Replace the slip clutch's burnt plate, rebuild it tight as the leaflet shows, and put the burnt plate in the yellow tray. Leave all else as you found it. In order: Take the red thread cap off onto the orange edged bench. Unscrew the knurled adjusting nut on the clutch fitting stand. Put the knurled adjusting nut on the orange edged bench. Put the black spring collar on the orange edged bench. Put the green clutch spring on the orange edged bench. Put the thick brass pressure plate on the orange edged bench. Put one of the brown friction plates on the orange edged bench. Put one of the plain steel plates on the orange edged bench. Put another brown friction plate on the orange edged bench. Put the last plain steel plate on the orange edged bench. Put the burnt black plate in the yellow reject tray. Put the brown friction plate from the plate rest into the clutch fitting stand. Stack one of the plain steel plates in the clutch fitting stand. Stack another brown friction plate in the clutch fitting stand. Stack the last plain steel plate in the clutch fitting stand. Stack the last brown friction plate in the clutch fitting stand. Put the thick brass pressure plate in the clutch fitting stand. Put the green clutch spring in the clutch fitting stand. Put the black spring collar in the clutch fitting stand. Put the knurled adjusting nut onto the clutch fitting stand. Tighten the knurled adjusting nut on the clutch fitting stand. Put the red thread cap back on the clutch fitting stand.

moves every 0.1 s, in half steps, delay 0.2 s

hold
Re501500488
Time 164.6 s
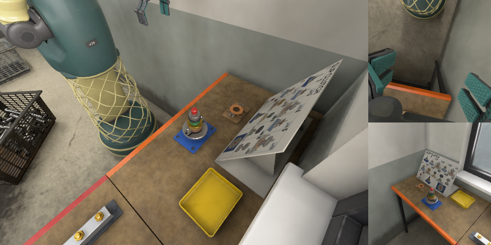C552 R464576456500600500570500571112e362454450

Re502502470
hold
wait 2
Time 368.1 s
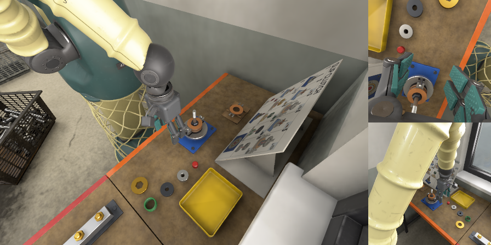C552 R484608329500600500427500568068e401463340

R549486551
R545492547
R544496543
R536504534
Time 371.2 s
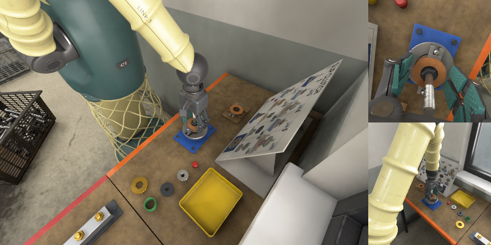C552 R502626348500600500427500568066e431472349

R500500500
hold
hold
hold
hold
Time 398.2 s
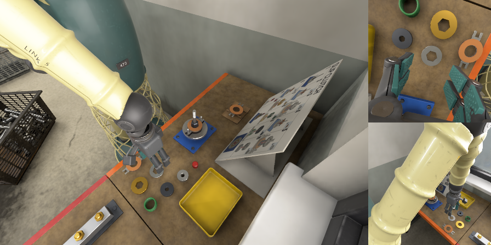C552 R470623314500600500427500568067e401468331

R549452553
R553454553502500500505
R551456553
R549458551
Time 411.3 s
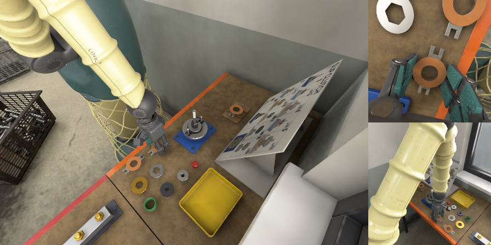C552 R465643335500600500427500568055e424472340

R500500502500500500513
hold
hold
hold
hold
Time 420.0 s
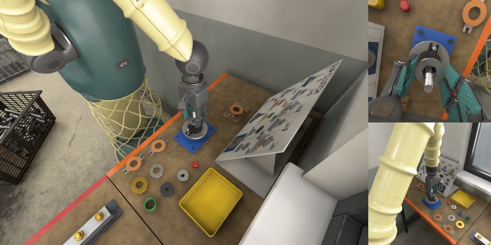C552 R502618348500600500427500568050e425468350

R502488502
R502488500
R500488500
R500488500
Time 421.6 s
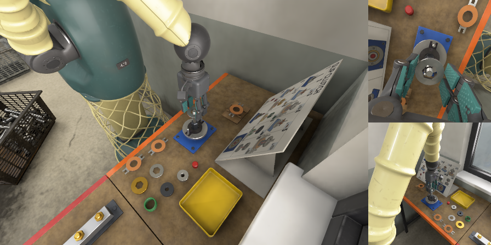C552 R502608348500600500427500568050e418465350

R500486500
R498488500
R498488500
R500490502
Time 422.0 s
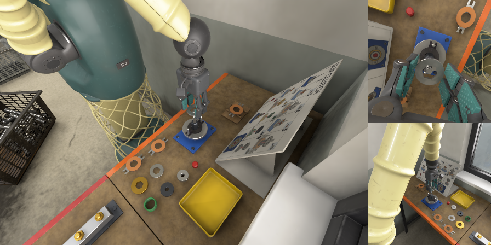C552 R502605348500600500427500568050e416463351

R500492502
hold
R500498500
hold
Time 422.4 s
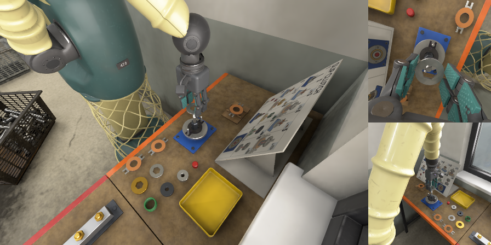C552 R502604348500600500427500568050e415463351

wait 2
R496498498
R490498491
R483496479
R476496469
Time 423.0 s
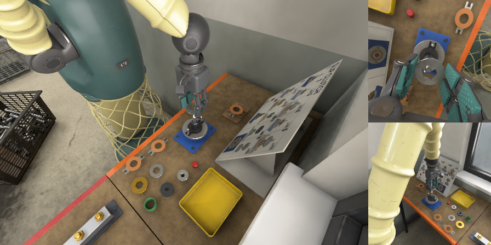C552 R501604347500600500427500568050e414463350

R467498456
R461504448
R459518450
R461532456
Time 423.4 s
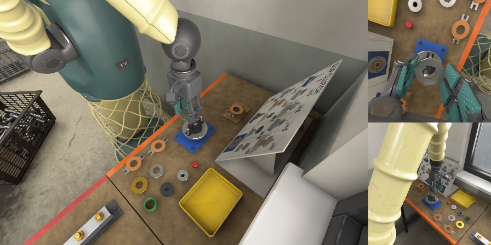C552 R496603339500600500427500568050e410462347

R464550460
R466564464
R468572464
R470570464
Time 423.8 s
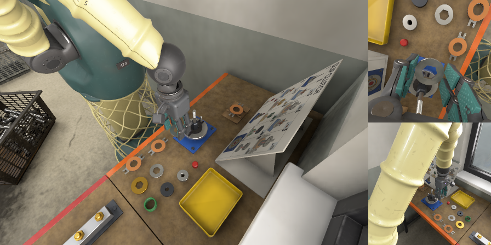C552 R486614329500600501427499568050e408466338

R476568471
R483562477
R491554485
R496548492
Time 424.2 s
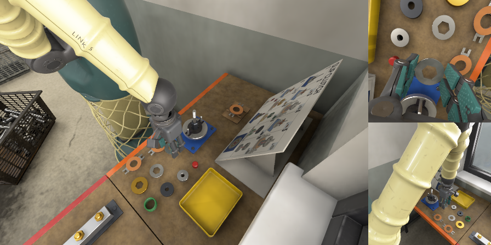C552 R481629322500600501427499568050e414472332

R496540496
R498536500
R498526502
R500516502
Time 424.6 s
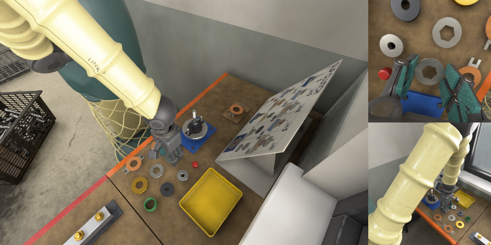C552 R480638320500600500427500568050e419476330

hold
R500500500
hold
hold
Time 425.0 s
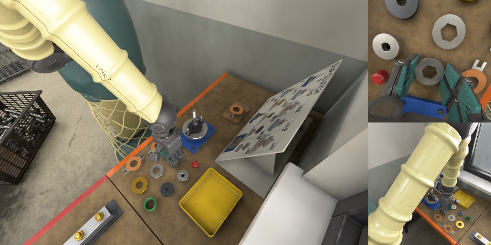C552 R480641321500600500427500568050e422478330

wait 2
R500500500
hold
R500502500
hold
R500502502
R500502502
R500502500
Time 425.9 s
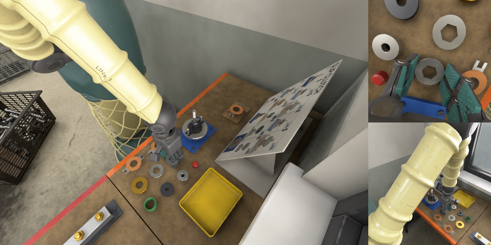C552 R480642320500600500427500568050e422479329

R500502500
hold
R500502502
hold
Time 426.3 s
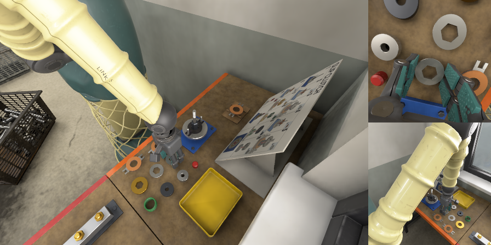C552 R480642320500600500427500568050e423479329

R498502500
hold
R500500500
hold
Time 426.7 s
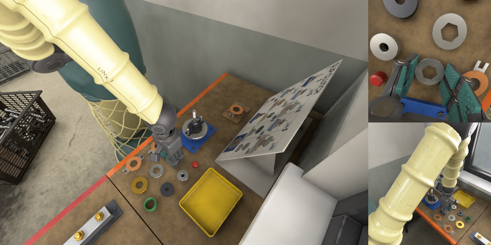C552 R480643321500600500427500568050e423479329

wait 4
R500500500500500500515
R500500500500500500513
hold
hold
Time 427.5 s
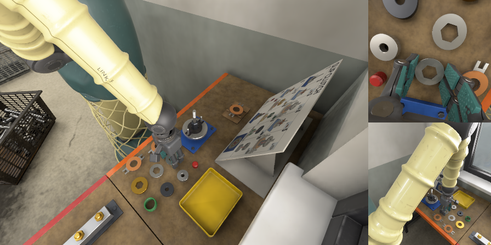C552 R480643321500600500427500568054e423479329

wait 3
R500498502
R498496502
hold
R500498500
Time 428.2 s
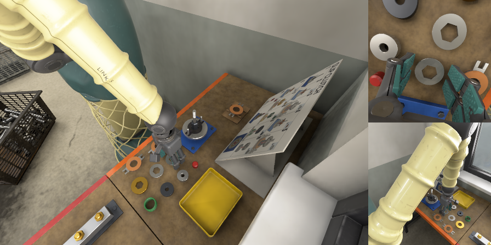C552 R480643321500600500427500568063e423479329

hold
hold
R500492500
R500480500
R500466500
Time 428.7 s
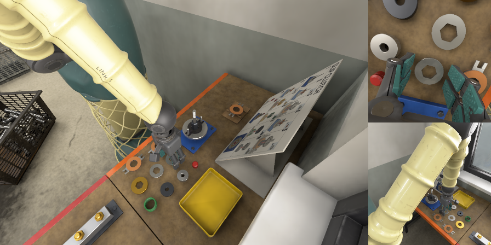C552 R480642321500600500427500568063e422478330

R502456500
R502448502
R506444506500498500505
R513440515
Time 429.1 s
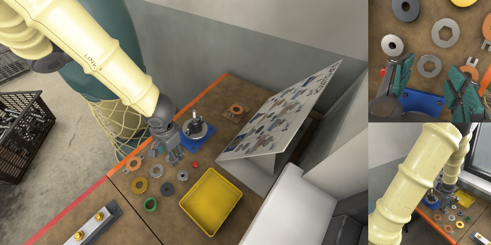C552 R480634321500600500427500568063e418475330

R519436525500500500503
R526434534
R530434540
R534436542
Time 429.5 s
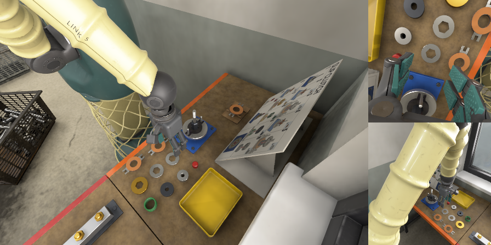C552 R484618326500600500427500568066e409467336

R536440542
R538450542
R538462542500500500505
R539476544
